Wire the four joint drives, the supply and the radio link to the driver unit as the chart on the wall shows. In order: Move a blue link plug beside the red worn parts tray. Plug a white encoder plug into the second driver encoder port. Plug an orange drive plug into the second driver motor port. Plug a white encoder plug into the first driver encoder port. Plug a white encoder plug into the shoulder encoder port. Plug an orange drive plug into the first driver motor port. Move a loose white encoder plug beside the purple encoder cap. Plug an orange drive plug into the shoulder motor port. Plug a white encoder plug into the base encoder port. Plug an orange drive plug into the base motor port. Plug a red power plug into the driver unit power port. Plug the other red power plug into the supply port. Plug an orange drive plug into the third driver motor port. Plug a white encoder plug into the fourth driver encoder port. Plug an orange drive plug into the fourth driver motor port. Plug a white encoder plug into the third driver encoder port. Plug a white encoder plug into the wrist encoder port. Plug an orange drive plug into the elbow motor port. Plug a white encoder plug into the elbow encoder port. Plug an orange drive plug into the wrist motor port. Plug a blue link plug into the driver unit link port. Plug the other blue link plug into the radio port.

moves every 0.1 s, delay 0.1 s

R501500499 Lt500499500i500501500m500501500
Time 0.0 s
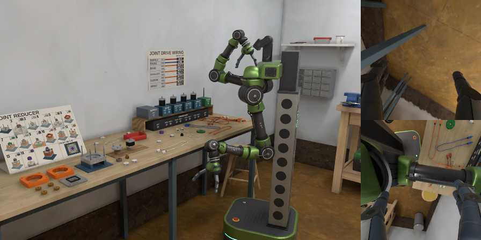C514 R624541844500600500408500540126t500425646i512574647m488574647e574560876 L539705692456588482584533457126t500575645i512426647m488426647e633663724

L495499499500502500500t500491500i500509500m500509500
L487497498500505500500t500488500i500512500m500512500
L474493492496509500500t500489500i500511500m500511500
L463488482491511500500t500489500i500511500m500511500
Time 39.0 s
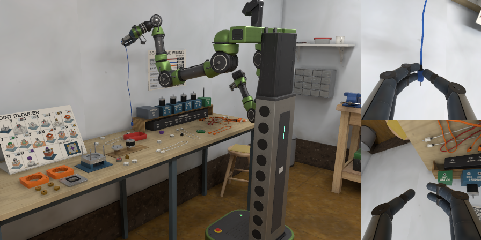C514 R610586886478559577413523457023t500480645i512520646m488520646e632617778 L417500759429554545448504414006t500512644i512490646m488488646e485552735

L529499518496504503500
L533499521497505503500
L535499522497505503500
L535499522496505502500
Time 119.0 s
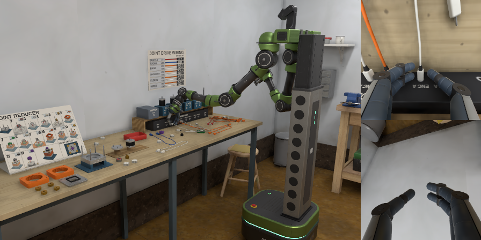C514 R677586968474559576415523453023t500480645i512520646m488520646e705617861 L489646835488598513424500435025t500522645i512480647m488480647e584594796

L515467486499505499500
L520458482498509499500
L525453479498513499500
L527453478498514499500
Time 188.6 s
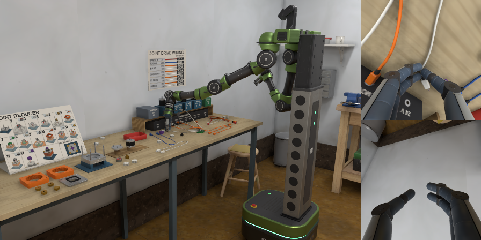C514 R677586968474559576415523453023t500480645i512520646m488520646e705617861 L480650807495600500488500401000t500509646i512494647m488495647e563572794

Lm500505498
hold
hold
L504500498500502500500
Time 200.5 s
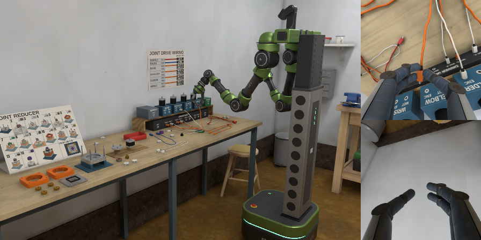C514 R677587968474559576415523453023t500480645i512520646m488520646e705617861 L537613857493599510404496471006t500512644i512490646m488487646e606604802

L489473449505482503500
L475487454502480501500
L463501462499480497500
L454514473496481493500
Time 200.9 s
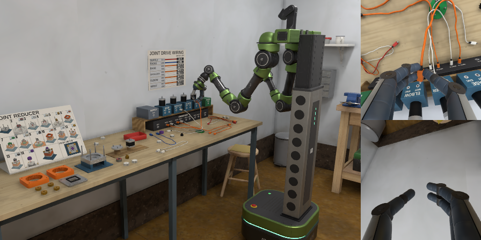C514 R678586968474559576415523453023t500480645i512520646m488520646e705617861 L531604840488598513414496450006t500512644i512490646m488487646e604606797

L451524484494483491500
L453531498493486492500
L458535509493489493500
L468532514
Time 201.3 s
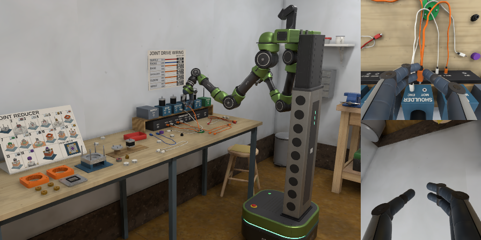C514 R677586968474559576415523453023t500480645i512520646m488520646e705617861 L514614836497600504426500433006t500512644i512490646m488487646e592599799

L478525514498497498500
L489515510
L496506505
hold
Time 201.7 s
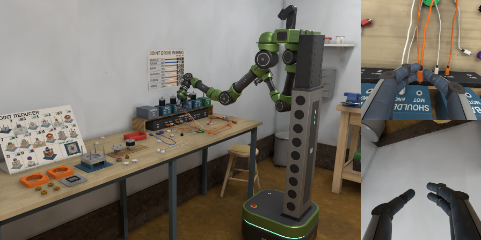C514 R677586968474559576415523453023t500480645i512520646m488520646e705617861 L506622840500600501429501430006t500512644i512490646m488487646e586592803

hold
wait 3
L498500501
L496499504
L493499507499499500500
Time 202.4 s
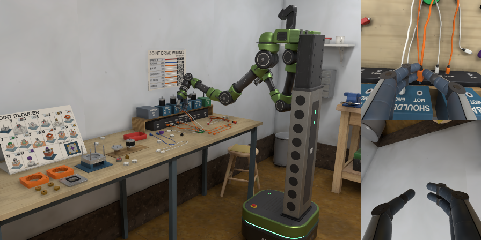C514 R677586968474559576415523453023t500480645i512520646m488520646e705617861 L506622840500600501428501430006t500512644i512490646m488487646e586592804

L491499509
L491499508499499500500
L492499507
L494499505
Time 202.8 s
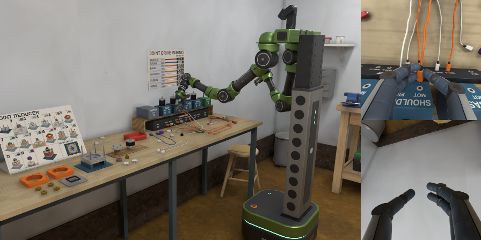C514 R677586968474559576415523453023t500480645i512520646m488520646e705617861 L503623843500600500429500429006t500512644i512490646m488487646e583588806

L496499504
L497499503501500501500
L497499502502500502500
L498499502
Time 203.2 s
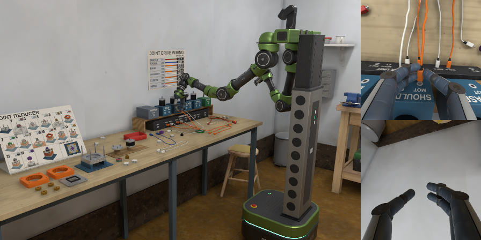C514 R677586968474559576415523453023t500480645i512520646m488520646e705617861 L501623845500600500429500429006t500512644i512490646m488487646e581586808

hold
hold
hold
L498498502502500503500
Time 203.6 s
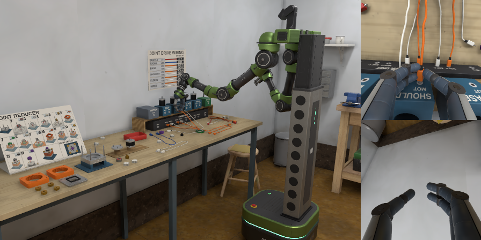C514 R677586968474559576415523453023t500480645i512520646m488520646e705617861 L500623846499600501429500429006t500512644i512490646m488487646e581586807

L497498503504500504500t500487494i500511495m500511495
L496498504505500505500
L495497504504500504500
L494497506
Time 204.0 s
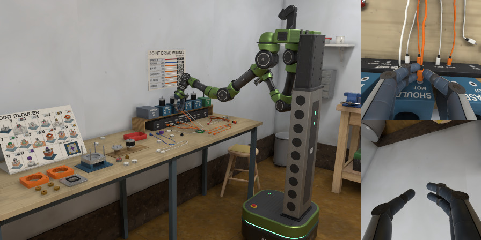C514 R677586968474559576415523453023t500480645i512520646m488520646e705617861 L500623846496600504430500429006t500512644i512490646m488487646e582587807

L493497507
hold
L496496504
L496497504
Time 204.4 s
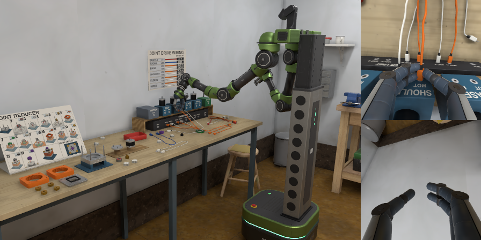C514 R677586968474559576415523453023t500480645i512520646m488520646e705617861 L499623847494600505429500429006t500511644i512490646m488487646e582587807

L496498503
L498499502
L500499500
L501499499
L502500498
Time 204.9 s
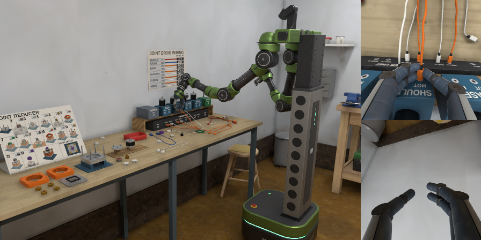C514 R678586968474559576415523453023t500480645i512520646m488520646e705617862 L499623847494600505429500429006t500511644i512490646m488487646e582587807

hold
hold
hold
Lt500489495i500510496m500510496
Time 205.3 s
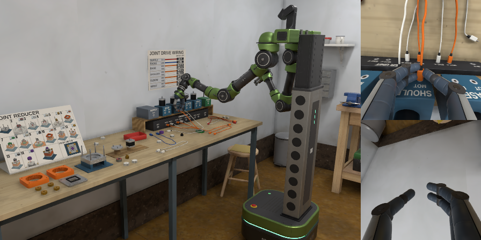C514 R677586968474559576415523453023t500480645i512520646m488520646e705617861 L499623847493600506429500429006t500511644i512490646m488487646e583588806

Lt500497499i500502499m500503499
Lt500506501i500493500m500496500
Lt500509502i500490501m500493501
Lt500510502i500490501m500493500
Lt500506501m500496500
Lt500502500i500498500
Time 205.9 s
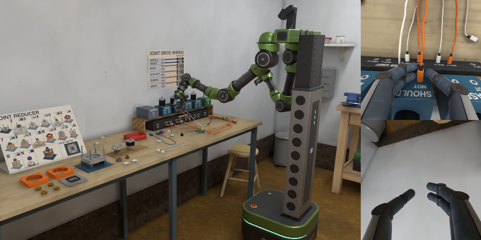C514 R677586968474559576415523453023t500480645i512520646m488520646e705617861 L499623847493600506429500429020t500519645i512482646m488481647e583588806

hold
L503494497
L507486493
L515477486502500502500
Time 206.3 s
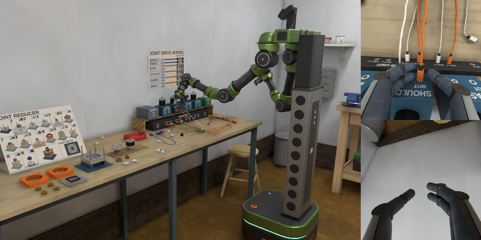C514 R677587968474559576415523453023t500480645i512520646m488520646e705617861 L500622846493600506429500429024t500521645i512480647m488480646e583589806

L525471477506500506500
L535471468509500509500
L540473462511500511500
L543476460511500511500
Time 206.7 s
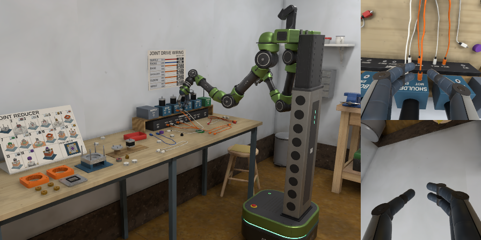C514 R677587968474559576415523453023t500480645i512520646m488520646e705617861 L509612838485598514429500429024t500521645i512480647m488480646e590597800

L544479460511500512500
L544482460511500512500
L544484460511500511500
L539486464510500509500
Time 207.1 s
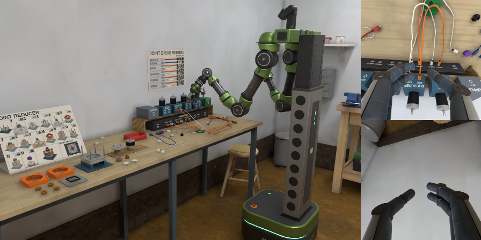C514 R677586968474559576415523453023t500480645i512520646m488520646e705617861 L524604824471591528430499429024t500521645i512480647m488480646e605609787

L532489470507500506500
L522492480
L512496489501500501500
hold
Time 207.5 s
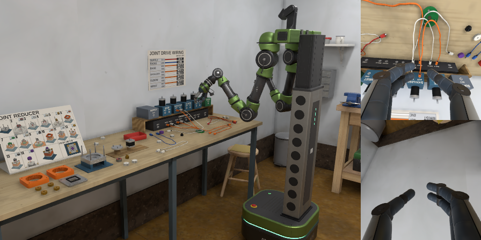C514 R677586968474559576415523453023t500480645i512520646m488520646e705617861 L534600814464586535430500429024t500521645i512480647m488480646e617615778

L501500499
hold
hold
B500502500
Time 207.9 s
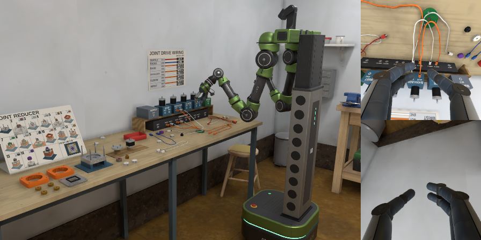C514 R677586968474559576415523453023t500480645i512520646m488520646e705617862 L535601814464586535430500429024t500521645i512480647m488480646e618615777

B500506500
B500511500
B500518499
B500524499
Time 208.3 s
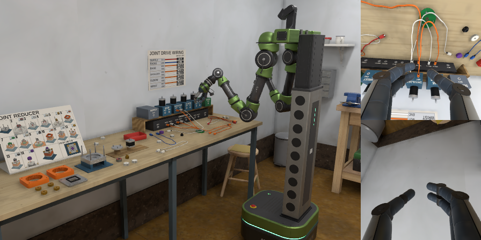C514 R676587966474560576415523453023t500480645i512520646m488520646e703617860 L533600812464587535430499429024t500521645i512480647m488480646e616615775

B501530499
B501536499
B501541498
B500546498
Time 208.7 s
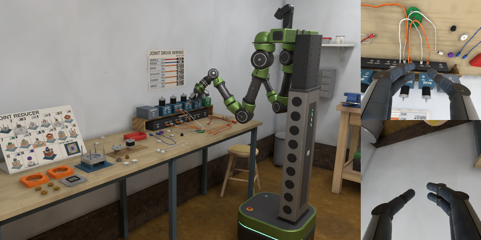C514 R668587957474559576415523453023t500480645i512520646m488520646e695617850 L525600803464587535429499429024t500521645i512480647m488480646e608615766

B500550498
B501555498
B501559498
B501562498
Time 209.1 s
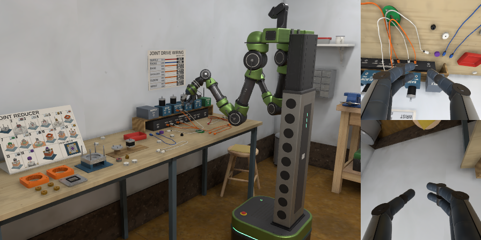C514 R653587938475559576414523454023t500480645i512520646m488520646e681617834 L508600786464586535429499430024t500521645i512480647m488480646e593615750

B501565498
B501568498
B501570497
B501571497
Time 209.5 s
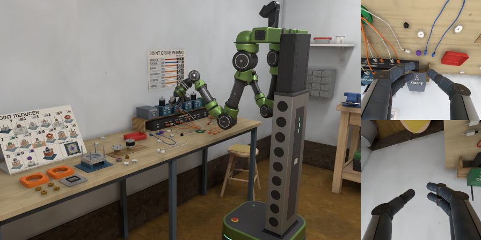C514 R634587917475559576414523454023t500480645i512520646m488520646e662617813 L489600765465587536428500430024t500521645i512480647m488480646e574615730

B501572497
B501573498
B501573498
B501572497
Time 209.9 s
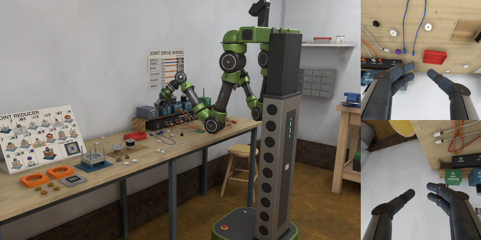C514 R614587893476559577414523455023t500480645i512520646m488520646e641617789 L467600743465587536428500431024t500521645i512480647m488480646e552615707

B501571497
B501569497
B501567498
B501564498
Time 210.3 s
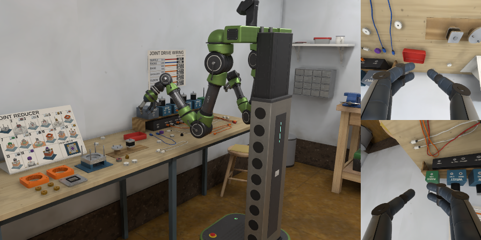C514 R594586871477559577413523456023t500480645i512520646m488520646e620617766 L446601721465587536427500431024t500521645i512480647m488480646e531615685

B501561498
B501558498
B501554498
B501549498
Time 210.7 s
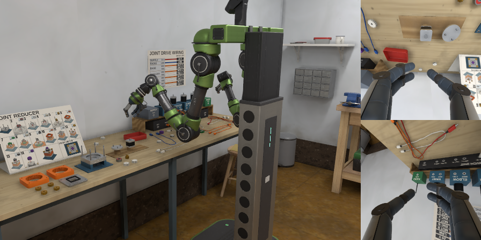C514 R577586852477559577413523456023t500480645i512520646m488520646e602617747 L428601703466587537427500432024t500521645i512480647m488480646e512615666

B500544498
B500539498
B500533499
B501528499
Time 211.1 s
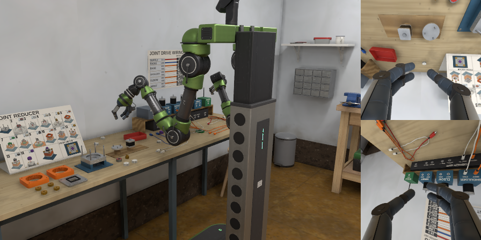C514 R565586838478559577413523457023t500480645i512520646m488520646e589617732 L415601690466586537426500432024t500521645i512480647m488480646e498615652

B501522499
B500516499
B500510500
hold
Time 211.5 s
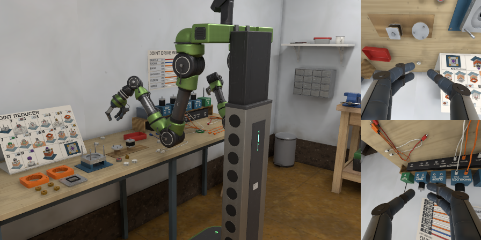C514 R559586832478559577413523457023t500480645i512520646m488520646e582617725 L409601685466587537426500432024t500521645i512480647m488480646e491615645

hold
hold
hold
hold
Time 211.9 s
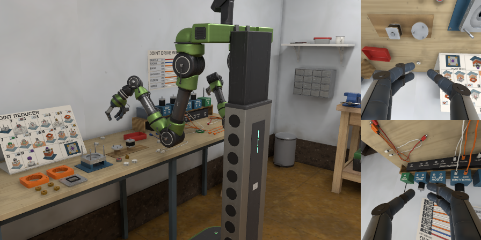C514 R559587832478559577413523457023t500480645i512520646m488520646e581617724 L409600685466587537426500432024t500521645i512480647m488480646e491615644

hold
R491505495 L495496489
R482512492500499499500 L489491480500499501500
R474517489498494496500 L484488473501495506500
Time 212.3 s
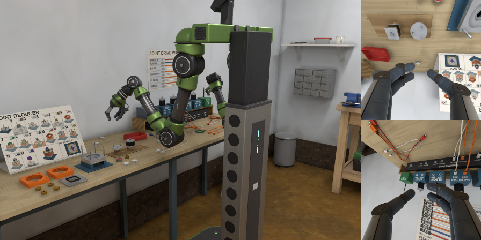C514 R558587832478559577413523457023t500480645i512520646m488520646e581617724 L409600684466587537426500432024t500521645i512480647m488480646e490615644

R472517488496488493500 L483487469501491511500
R471517488494484491500 L483487468501488515500
R470517489493482490500 L484486468501486517500
R470517489493482490500 L483486468501485518500
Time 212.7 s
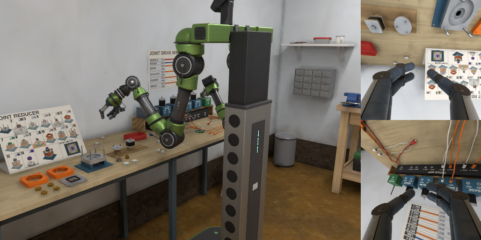C514 R547594827473566570422528444023t500480645i512520646m488520646e582618721 L401595672451580533435491425024t500521645i512480647m488480646e491616641

R469516489493482490500 L483486468501485518500
R469515488493482490500 L482487469501486517500
R468515488493482490500 L483488470501487516500
R468514488494482490500 L484489472501490512500
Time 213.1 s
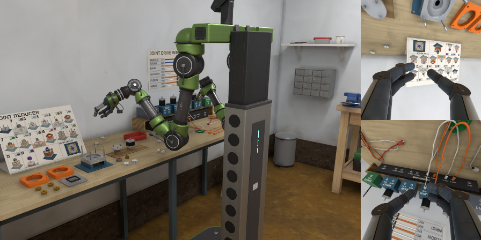C514 R535601823468575557441531425023t500480645i512520646m488520646e580618721 L394590660430567524453481414024t500521645i512480647m488480646e496617638

R468514488494482490500 L486490475500493508500
R468513488493482490500 L491492483
R467512488493482490500 L496496492500499502500
R467512488493482490500 L500498498
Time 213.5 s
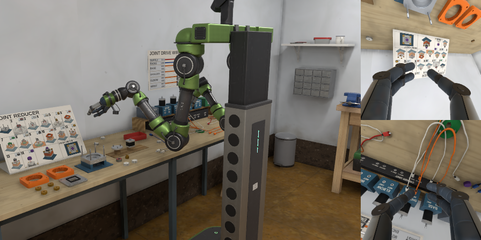C514 R523606819467584543464531412023t500480645i512520646m488520646e577617724 L389587653422560518461477411024t500521645i512480647m488480646e497617636

R467512488493482490500
R467513488493482490500
R467513488493482490500
R467514489494482490500 L501500499
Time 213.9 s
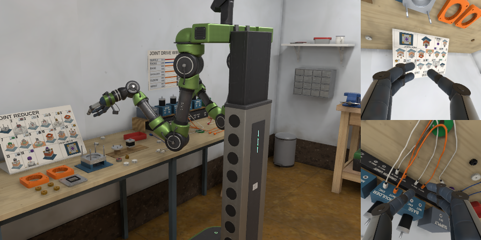C514 R510611814471591528488526404023t500480645i512520646m488520646e572616728 L389587653422560518461477411024t500521645i512480647m488480646e497617636

R469516489494482490500
R470518489493482490500
R471520489493482490500
R471522490493482490500
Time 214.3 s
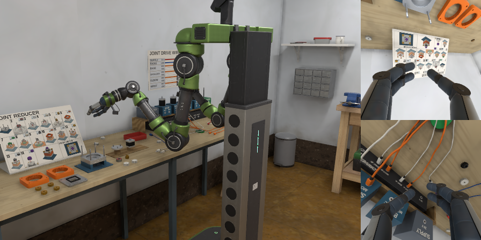C514 R499618810478597514514517402023t500480645i512520646m488520646e566613733 L389587652422560518461477411024t500521645i512480647m488480646e497617636

R473524490493482490500
R475525491494482490500
R478527492494483491500
R481526493495487493500
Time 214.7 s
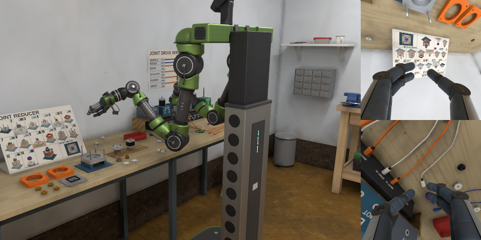C514 R489627806490599502537506407023t500480645i512520646m488520646e560611736 L389587652422560518461477411024t500521645i512480647m488480646e498617636

R485524494497492496500
R490515495499496498500
R496507498
R500501499
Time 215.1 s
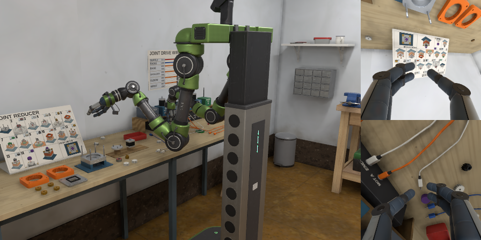C514 R484635805496600498546500411023t500480645i512520646m488520646e556609738 L389587652422560518461477411024t500521645i512480647m488480646e498617636

hold
hold
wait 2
R502500501 L502499501
hold
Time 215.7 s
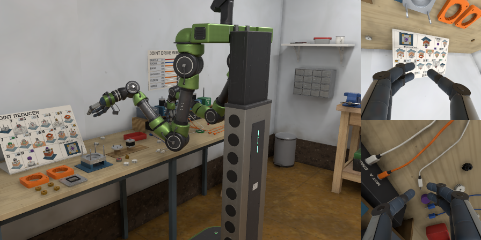C514 R483635805496600498546500411023t500480645i512520646m488520646e556609738 L389587652422560518461477411024t500521645i512480647m488480646e498617636

hold
hold
hold
R501507500
R501515501
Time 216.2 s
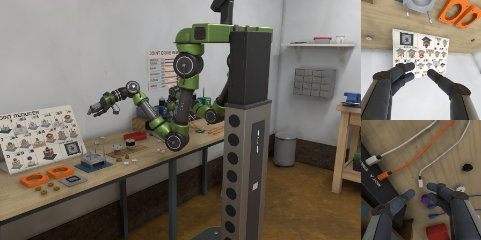C514 R484635805495600498546500411023t500480645i512520646m488520646e556609738 L389587653422560518461477411024t500521645i512480647m488480646e498617636

R501524501
R501529501
R500528501500501501500
R501523500
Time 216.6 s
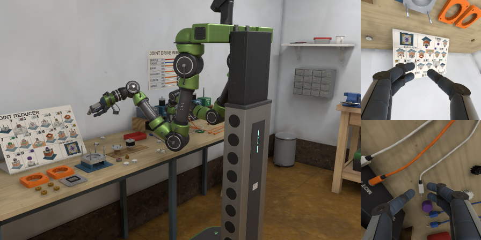C514 R484644805496600497546500411023t500480645i512520646m488520646e558610737 L389587653422560518461477411024t500521645i512480647m488480646e498617636

R501516500
R501511499500500500500
R501507500
R501504499
